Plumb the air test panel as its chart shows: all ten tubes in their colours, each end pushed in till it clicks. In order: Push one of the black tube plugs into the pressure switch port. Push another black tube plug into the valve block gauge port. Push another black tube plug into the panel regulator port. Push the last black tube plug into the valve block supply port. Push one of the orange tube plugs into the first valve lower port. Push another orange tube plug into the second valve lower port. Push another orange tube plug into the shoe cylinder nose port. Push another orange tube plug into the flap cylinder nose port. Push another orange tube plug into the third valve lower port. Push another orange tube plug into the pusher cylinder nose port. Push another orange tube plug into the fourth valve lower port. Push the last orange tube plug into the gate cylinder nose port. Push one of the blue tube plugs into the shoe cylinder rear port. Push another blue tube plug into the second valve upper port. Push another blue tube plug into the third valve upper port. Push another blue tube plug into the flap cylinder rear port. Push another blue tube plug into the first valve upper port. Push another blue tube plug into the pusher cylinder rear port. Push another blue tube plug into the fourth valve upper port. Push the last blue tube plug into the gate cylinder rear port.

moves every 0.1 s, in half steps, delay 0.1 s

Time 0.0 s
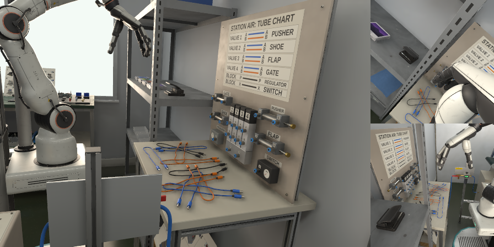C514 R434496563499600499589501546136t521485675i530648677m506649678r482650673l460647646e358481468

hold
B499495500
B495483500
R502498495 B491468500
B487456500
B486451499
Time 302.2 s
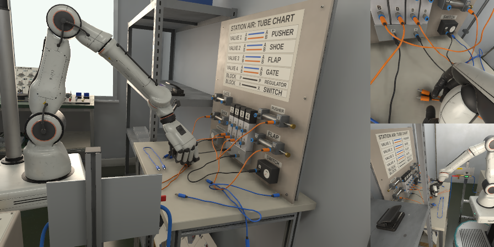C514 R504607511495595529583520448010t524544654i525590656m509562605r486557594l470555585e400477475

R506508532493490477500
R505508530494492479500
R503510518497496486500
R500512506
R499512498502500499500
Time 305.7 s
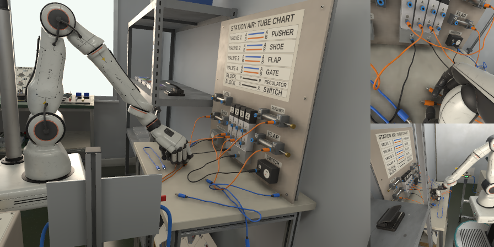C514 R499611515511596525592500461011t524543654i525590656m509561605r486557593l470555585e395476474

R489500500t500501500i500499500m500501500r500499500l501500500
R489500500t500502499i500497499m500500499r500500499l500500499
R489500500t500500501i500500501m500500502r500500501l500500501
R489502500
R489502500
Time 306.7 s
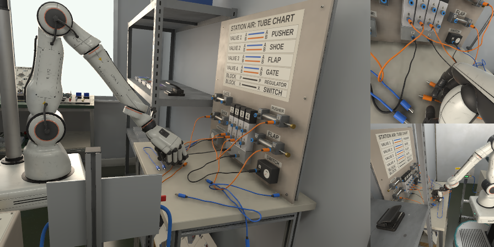C514 R494612515511596525592500461010t524544655i525589657m509561605r486557594l470555585e393475474

R497506499
R500508500
R500510500
R499498498
hold
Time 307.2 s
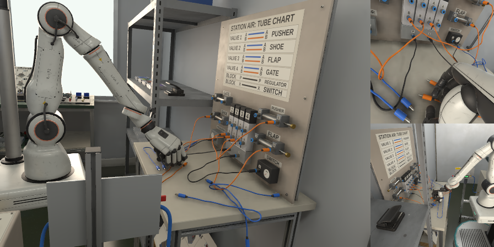C514 R493613515511596525592500461009t524544654i525588656m509561605r486557594l470555585e393476474

hold
hold
hold
hold
R500496500
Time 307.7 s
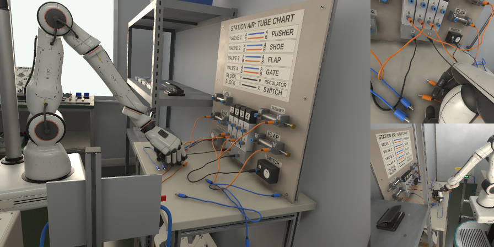C514 R493613515511596525592500461010t524544655i525589657m509561606r486557594l470555585e393476474

R501494502
R504494509
R506496515
R504498511
hold
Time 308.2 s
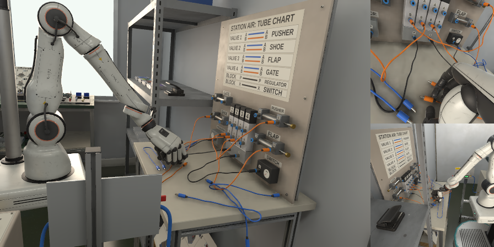C514 R494612517511596525592500461010t524544655i525589657m509561606r486557594l470555585e394476474

hold
hold
hold
R499500498
R499502498
R499506498
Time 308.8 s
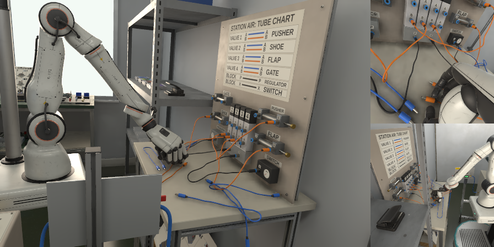C514 R494612517511596525592500461010t524544655i525589657m509561606r486557594l470555585e394476474

R500506500
R500506500
R499508498
R499498498
hold
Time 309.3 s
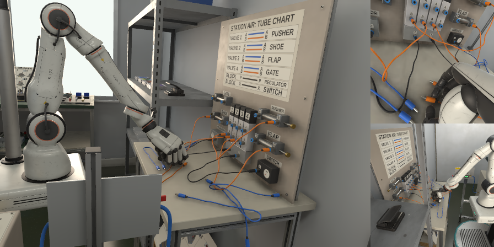C514 R494613517511596525592500461009t525544654i525589656m509561606r486557594l470555585e395476475

R500500500
hold
hold
hold
Rt500502500i500497500
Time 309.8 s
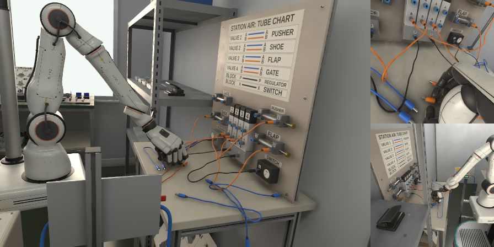C514 R494613517511596525592500461009t524544654i525589657m509561606r486557594l470555585e394476475

Rt500505500i500495500
Ri501495500
Ri501495500
Rt500502500i501495500
R499502498t500502500i500495500
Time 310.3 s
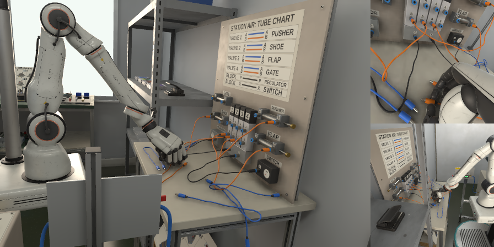C514 R494613517511596525592500461001t525549654i526582657m509561606r486557594l470555585e394476475

Rt500503500i500495500
Rt500499500i499500500
Rt500504498i501495497m500500498r500500498l501500498
Rt501510495i502490494m500500495r500500496l501501496
R500500500t501514493i503486492r500500496
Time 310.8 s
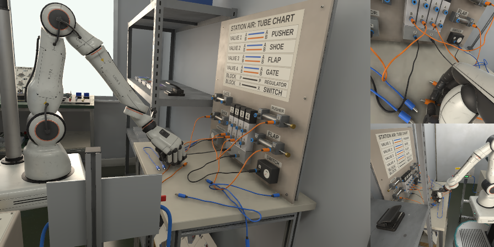C514 R494613517511596525592500461000t525551653i526578656m509561603r486557592l470556583e395476475

Rt501513494m500500495r500500496l501501496
Rt500511496i501491496m500500495r500500496l501501496
Rt500506498i500495498m500500496r500500496
Rm500500496r500501496l500501497
Rt500508497i501493497m500500496r500501496l500501497
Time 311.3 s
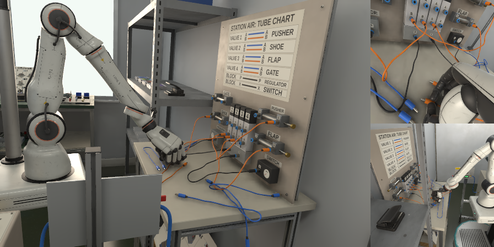C514 R494613517511596525592500461000t525551654i526577656m509562596r486557585l470557577e395476475

R499494498t501510496i502491496m500500496r499501496l500501497
R501486497500502500500t501512495i502490495m500501496r499501497l500501497
R503476497t500507497i501493497m500501497r499501497
R507468495500504500500t500506497i501495497m500502498r500502498l500501498
R513458489502510499500m500502498
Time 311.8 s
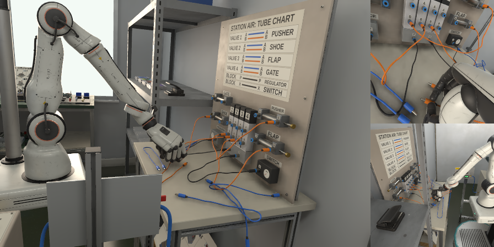C514 R495608517511596525591499460000t525552654i526578657m510563590r486559580l469559573e391475473

R521448481504516500500r500502499
R536436471508530505500t501507497i501493496r499502499
R549426460510542509500t501509496i501491495
R553416459513542512500t501510495i502490494
R549410460514536514500t501512495i502489494
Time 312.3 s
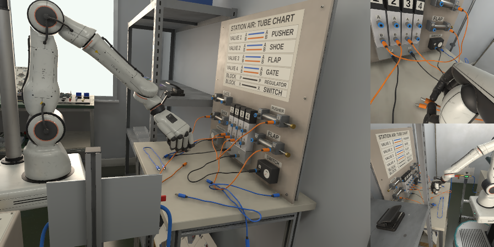C514 R506590509514595529575509435000t525552654i526578656m510564588r485561579l469560572e387475470

R547410454516530515500t501513494i502487493
R549414454520530518500i503486492
R561434481525526520500t501515493i503485492
R579456515529522521500
R588484539532518522500
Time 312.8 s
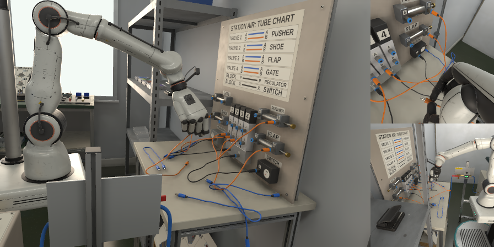C514 R519571503509589544554533423000t525553654i526577657m510565588r485561579l469560572e393475471

R590504545535516523500
R584524519539518524500
R576536486543522522500
R568540465539522517500
R559538465532516511500
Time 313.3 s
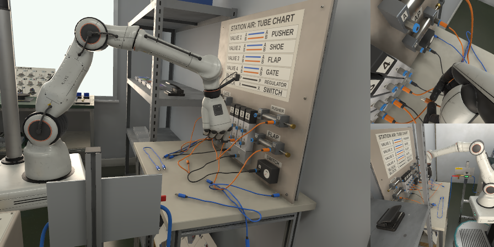C514 R543576509501568573526570434000t525553654i526578657m510564588r485561579l469560572e428487473

R548534473522512507500
R537530486511508502500
R524520495
R513512499
R504506500t501513494i503486493
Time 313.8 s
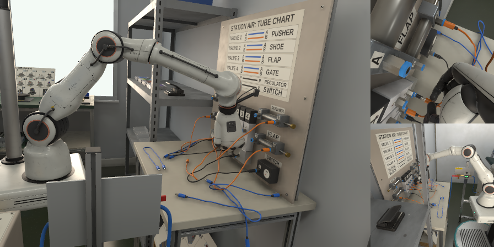C514 R553582506502560580520578441000t525553654i526578657m510564588r485561579l469560572e439494470

R500502500500502500500t501508496i502491495
Rt500506497i501493496
hold
hold
hold
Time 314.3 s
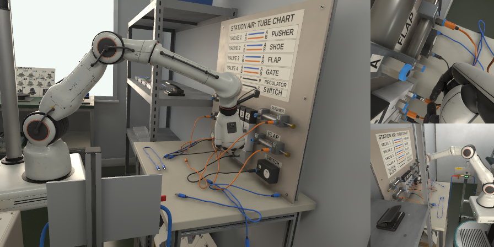C514 R553582506503560580519578441000t525552654i527577657m510564588r485561579l469560572e439494470

hold
hold
hold
hold
hold
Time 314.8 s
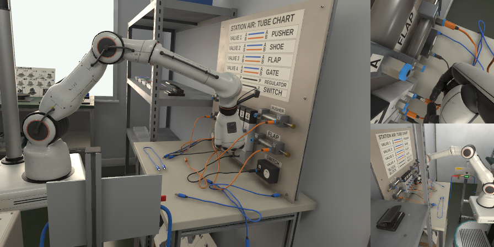C514 R553582506503560580519578441000t525552654i527577657m510564588r485561579l469560572e439494470

R501498504499502503500
R505498509498502505500t501508496i501492496
R508498510497502508500t501509496
R509496507498504507500t501511495i502490495
R506498504500502504500t501513494i502488493
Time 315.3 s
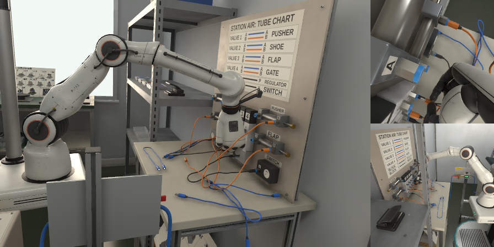C514 R555582508502561579514578439000t525552654i526577657m510564588r485561579l469560572e442497472

Rt502514493i503486492
Ri503487492
Rt501509496i502491495r500501499
Rt500508496i500492496
hold
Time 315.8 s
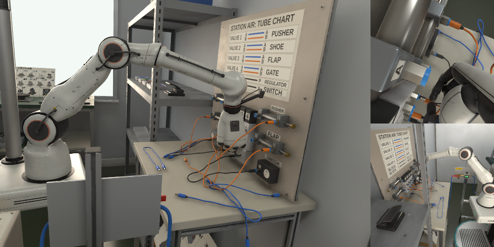C514 R555582508501561579513578439000t525552654i527577657m510564588r486561579l469560572e443498472

R498496501
hold
R501496502
R503496503
R505498502
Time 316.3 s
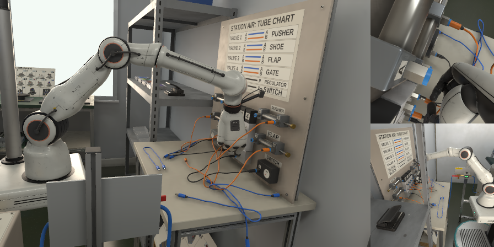C514 R556582508501561579513578439000t525552654i526577657m510564588r486562579l469560572e443498472

R504498500
R503498501
Rt502511495i502490494r500500501
Rt502512494i502488493
Rt503514493i503486492
Rt503517491i503484490
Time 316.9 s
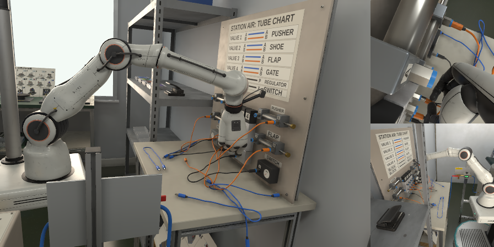C514 R557582509501561579513578439000t524552654i526577657m510564588r486561580l469560572e444499472

R496498500t503519490i504482489
R490496497r500500499
R490496497t504519490i499482488
R493498498t504514493i502486492
Rt504510495i502490494m500500499r499501498l500501499
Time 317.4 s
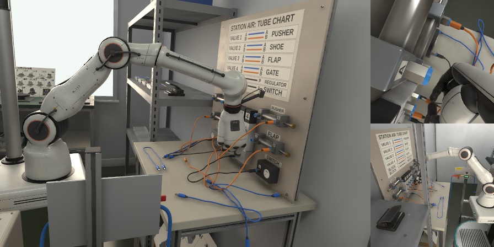C514 R556582508502561579514578439000t523553654i526577657m510564588r486561579l469559572e443498472

R497498499t503508496i501492495r499501499
Ri502492495l500500501
Rm500500501
hold
hold
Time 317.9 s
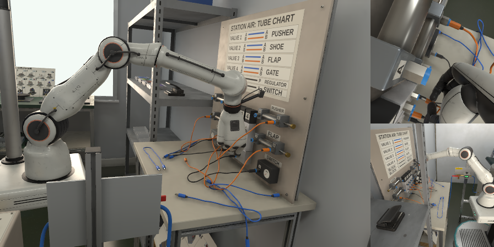C514 R556582508501561579513578439000t524552654i527577657m510564588r485562579l468560572e443498472

hold
R498498501
R501500502
R503500503
hold
R503498501
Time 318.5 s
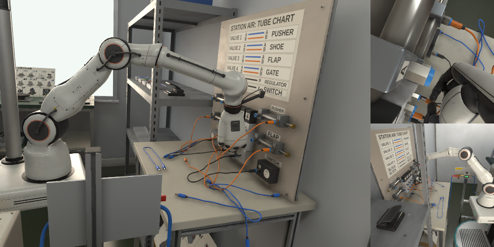C514 R556583509501561579513578439000t524552654i527577657m510565589r485562579l468560572e444498472

R503498501
R503498503
R503498501
hold
R500498500
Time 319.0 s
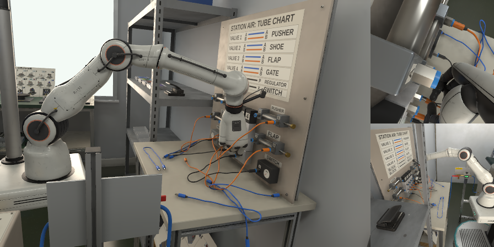C514 R557582509501561579513578439000t524552654i527577657m510565589r485562579l468560572e445499472

hold
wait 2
R501498502
Rt503510495i501491495r500499500
R501498502t504512494i502489494
R503496503t504514493i502488493
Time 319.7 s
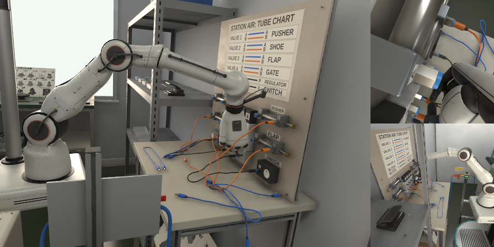C514 R558582509501561579513578439000t524552654i526577657m510565589r485561579l468560572e445499472

R504496505t504516492i502486492
R507496506t505517491i503484491
R508496505t505519490i504483490
R511494506
R514494508
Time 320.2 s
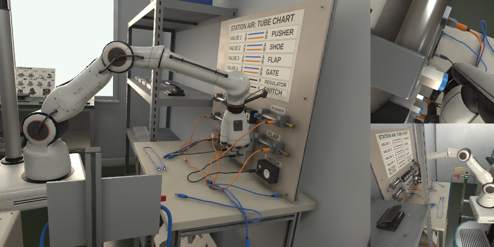C514 R559582510501562579513578439000t523553654i526578657m510565589r485561579l468560572e447501472

R514496510t504518491i504482489
R517496511
hold
hold
hold
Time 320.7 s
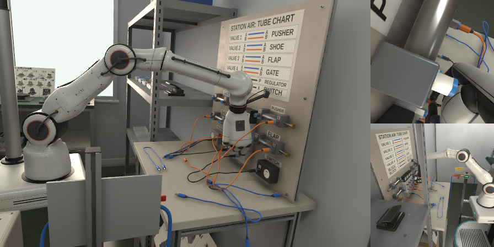C514 R561582510502561579513578439000t522553654i526578657m510565589r485561579l468560572e448503473

R502494506
R497496503
R494496502
R492496501
R492496501
hold
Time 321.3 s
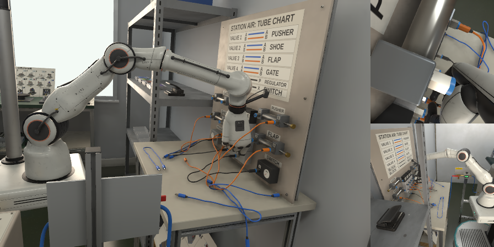C514 R560582510502561579514578439000t523553654i526577657m510565589r485561579l468560572e447501473

hold
Rt501509496i502490495
R496496501t499500500i500499500
Rt500499500i500501500
R497498503t500498500i500502500
R499498503t501497500i500502500
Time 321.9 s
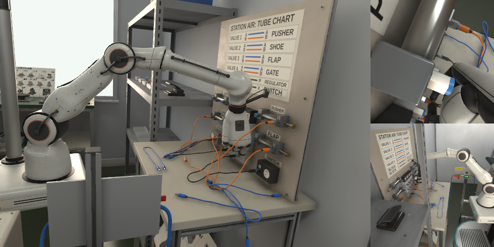C514 R560582510501561579513578439000t523552655i526579658m510565589r485561579l468560572e447502472

Rt500497500i499502500
R494494496t500492500i498510499m500498506r500498505l501497503
R488488490t500494500i498511499m500499508l501498503
R478474483499494496500i499507499m499499508r500498510l501499506
R470466484498484490500t501500500i500501500m499500508r500498507l501499504
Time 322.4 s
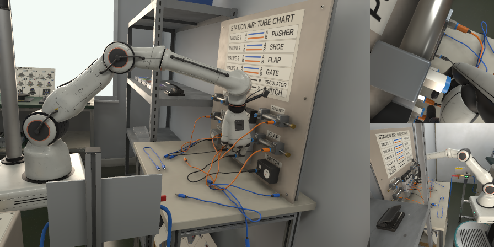C514 R559581509501561579514578439010t523545655i525589657m510563594r486559583l468557575e446501472

R464458495498474484500t501500500m500499507r500500505l502497505
R459456511494466479500i500498500m500499505r500500503l501498504
R460458524493462475500m500500503r500500503l501500505
R461462532494458472500i500499500m500500502l500500503
R462468534493456471500m500500502r500499502l500500502
